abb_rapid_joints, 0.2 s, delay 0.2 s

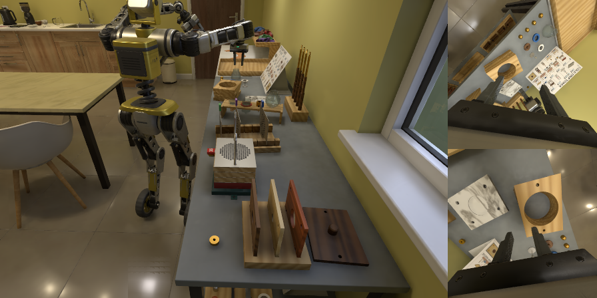R joints 103 49 -109 73 -79 84 23, 529 -344 236, 0 0 -100, 2 100 0, 38. L joints 109 14 -93 79 -79 61 117, 536 -73 385, 33 -47 -82, 67 -49 56, 75. Torso joints 436. Base. Camera -1099 -712 653, 80 23 -55, 28 -96 0
T_ROB_R: MoveAbsJ [103.3,48.9,-109.3,73.2,-78.8,83.7,23.2], vmax, fine, tool0;
T_ROB_R: g_MoveTo 38.3;
T_ROB_L: MoveAbsJ [108.5,14.3,-92.6,78.6,-79.0,60.7,116.7], vmax, fine, tool0;
T_ROB_L: g_MoveTo 75.2;
Set_torso [436.4];
Set_base [0.0,0.0,0.0];

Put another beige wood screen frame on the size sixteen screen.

T_ROB_R: MoveAbsJ [94.1,48.3,-110.4,72.0,-81.7,74.3,23.4], vmax, fine, tool0;
Set_base [-0.1,0.0,0.0];
